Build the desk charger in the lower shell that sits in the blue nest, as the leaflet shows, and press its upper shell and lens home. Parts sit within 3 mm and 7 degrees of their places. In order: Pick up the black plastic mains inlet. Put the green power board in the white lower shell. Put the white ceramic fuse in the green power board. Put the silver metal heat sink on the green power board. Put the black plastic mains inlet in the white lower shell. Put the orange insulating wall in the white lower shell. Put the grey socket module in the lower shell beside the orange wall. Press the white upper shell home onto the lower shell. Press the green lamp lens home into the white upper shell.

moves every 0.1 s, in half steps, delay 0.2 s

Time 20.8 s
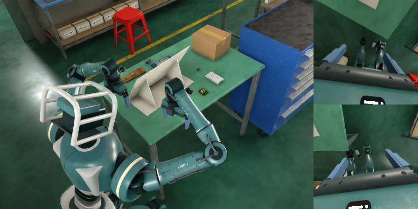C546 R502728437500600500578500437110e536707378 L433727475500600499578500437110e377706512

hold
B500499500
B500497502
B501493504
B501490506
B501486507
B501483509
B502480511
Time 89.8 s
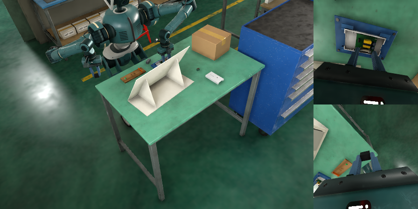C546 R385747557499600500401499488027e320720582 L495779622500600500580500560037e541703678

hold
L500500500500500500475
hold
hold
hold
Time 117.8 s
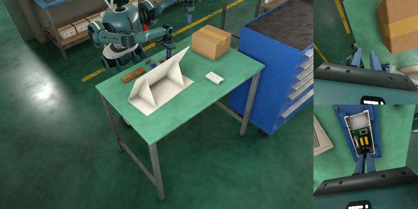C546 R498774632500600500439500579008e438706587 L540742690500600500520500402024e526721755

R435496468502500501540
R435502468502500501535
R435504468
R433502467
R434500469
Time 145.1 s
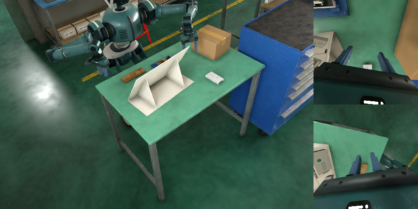C546 R393755566500600500412499547028e321718580 L539761618509598482592499540076e547720701

L554512428495486497500
L552512427495492497500
L552512427495494497500
L553512430497496498500
L554514428498494496500
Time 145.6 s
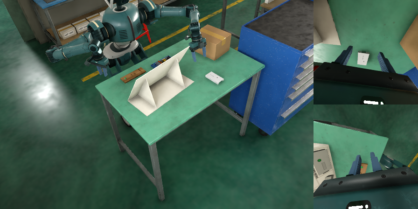C546 R393754566500600500412500547028e321718580 L553764599515596477582500557076e546722686

L554518428496494495500
L550522430495494497500
L541530443497496498500
L531538458
L520536475
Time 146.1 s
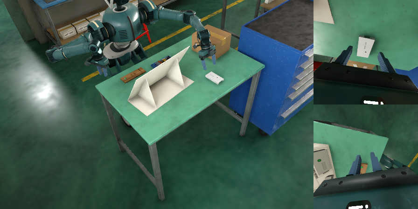C546 R393754566500600500412499547028e321718580 L568769580519595476579500562076e537724664

L510528485
hold
L499504497
hold
hold
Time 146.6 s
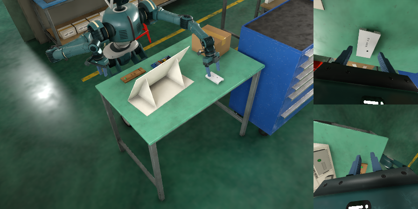C546 R393754566500600500412499547028e321718580 L572776575519595476579500562076e534726659

hold
L500504500500500500491
L501510498
L502516497
L502520497
L501522498
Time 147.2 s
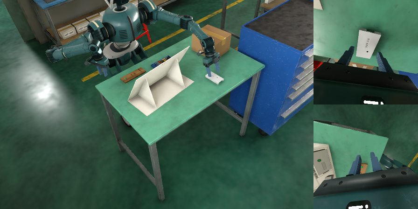C546 R393754566500600500412499547028e321718580 L572777575520595476579500562067e534726659

L503524499
L501522498
L499518497
L498512499
L500508500
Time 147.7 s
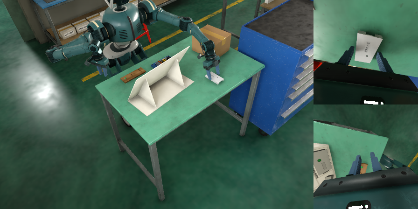C546 R393754566500600500412499547028e321718580 L572783574519595476579500562067e533729657

hold
hold
hold
L500500500500498500492
hold
L500500500500500500500
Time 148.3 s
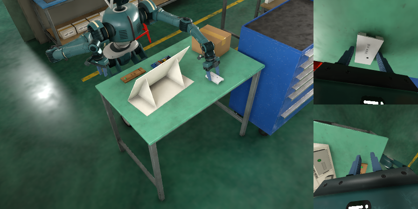C546 R393754566500600500412499547028e321718580 L572784574520595476579500562067e532730657

L500500500500500500492
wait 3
L500500500500500500492
hold
hold
L501486503
L499470504
L494448508
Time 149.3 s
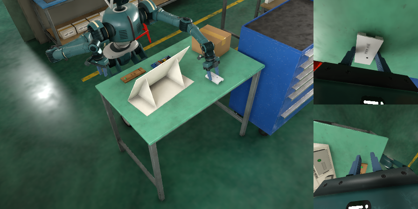C546 R393754566500600500412499547028e321718580 L572784574520595476578500562057e532729657

L487434513
L478432529500502500500
L469444542500504500500
L460464555502508501500
L456480562502510501500
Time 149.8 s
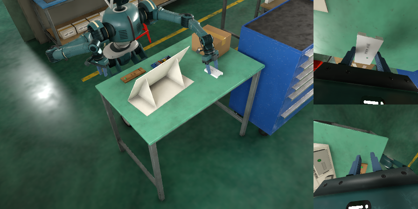C546 R393755566500600500412499547028e321718580 L570771577520595475578500562057e537724663

L450490565502510501500
L449492567501510503500e523494573
Re501502498 L449492567501510503500
L449490567502508501500e514494568
L447496568502508501500
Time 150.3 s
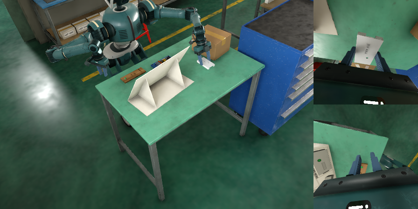C546 R393754566500600500412500547028e321717580 L557764595518595474584500555057e546722686

L446488565500510500500
L444496564502514501500
L446496555501518503500
L451498547501524503500
L455500542502530501500
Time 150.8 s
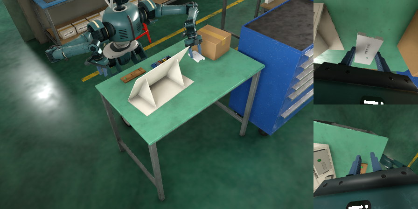C546 R393754566500600500412499547028e321718580 L545763610516595472588499548057e547721699

L456500536502534501500
L456500533500536500500
L457500531500536500500
L458502530502536501500
L459502528502534501500
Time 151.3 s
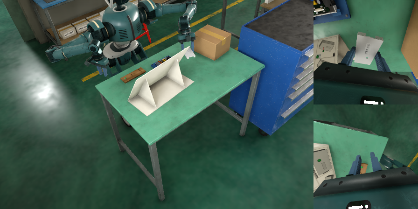C546 R393755566500600500412499547028e321718580 L532762621508595469597499523057e547722709

L459500528500534500500
L457500524500534500500
L458502520499534502500
L457504514501536503500
L456502511502536501500
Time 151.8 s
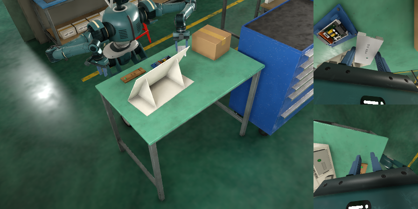C546 R393754566500600500412500547028e321718580 L520762628497595469599499489057e546722716

L455502506500534500500
L454504500500534500500
L455504496500534500500e504496473
L455504491500534500500
L456504490500534500500
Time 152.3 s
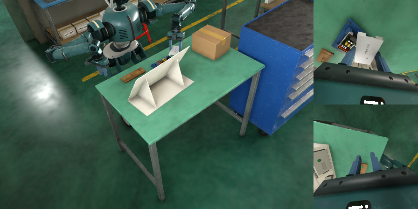C546 R393754566500600500412499547028e321718580 L508763630487595472591500458057e547723713

L455504488500536500500
L459504489500536500500
L463506490499534502500
L465510491499532502500
L467516492500530500500
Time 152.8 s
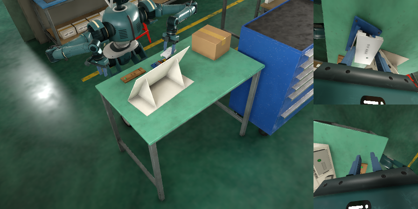C546 R393755566500600500412499547028e321717580 L497765627479595477573500432057e547724703

L472528491500520500500
L481540492e499512480
Re501508498 L491538496
L497526501
hold
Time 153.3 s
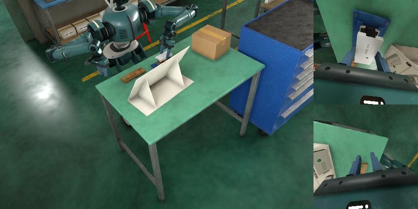C546 R393755566500600500412500547028e322719580 L490772625475595481560500420057e547727697

L500506500
hold
L500500500
hold
hold
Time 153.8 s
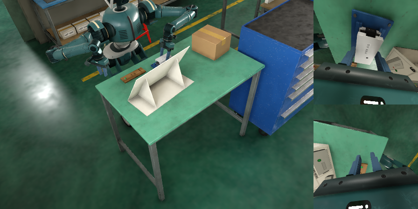C546 R393754566500600500412499547028e321718580 L490774625475595481560500420057e547727697

hold
L498500499
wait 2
L500502500
hold
L499502502
L499502502
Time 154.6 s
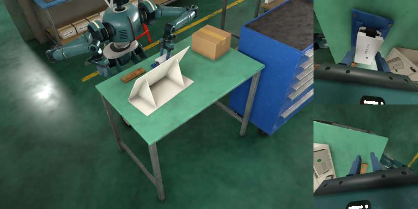C546 R393754566500600500412499547028e321718580 L490774625475595481560500420057e547727697

L500504500
L500506500
hold
L500504500
hold
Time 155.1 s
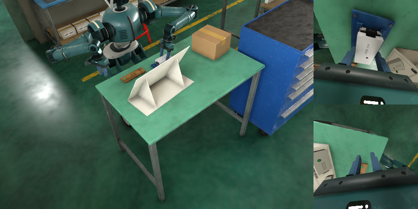C546 R393754566500600500412499547028e321718580 L489775625475595481560500420057e547727697

L500504500
L500504500
hold
L500504500
L499506502
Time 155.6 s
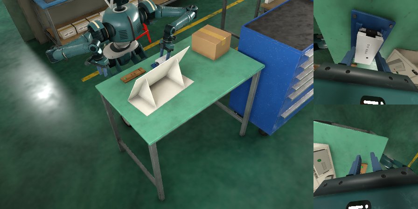C546 R393754566500600500412499547028e321718580 L489776625475595481560500420057e547728697

L499506502
L500500500
hold
hold
hold
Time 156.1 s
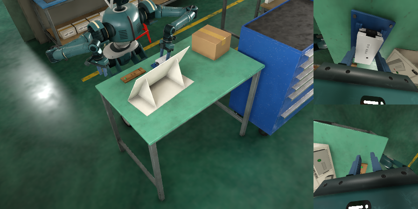C546 R393755566500600500412500547028e321718580 L489776625475595481560499420057e547728697

hold
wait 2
L500500500
hold
L500498500
hold
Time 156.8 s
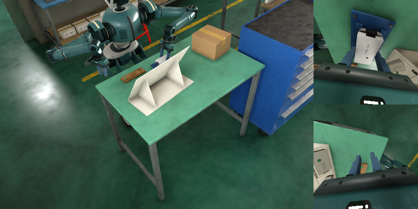C546 R393754566500600500412499547028e321718580 L489776625475595481560500420057e547728697

L501500498501502498500
hold
L500500500500500500500
L500502500
hold
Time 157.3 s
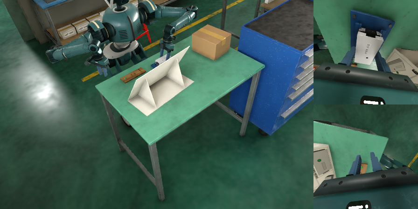C546 R393754566500600500412499547028e321718580 L490776625475595481559500420057e547728697

L500504500
hold
L500506500
hold
L502506501
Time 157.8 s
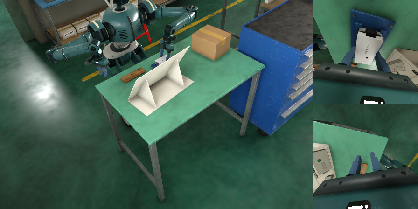C546 R393754566500600500412500547028e321718580 L489776625475595481560500420057e547728697

L500502500
L500502500
L500502500
L500502500
L500502500
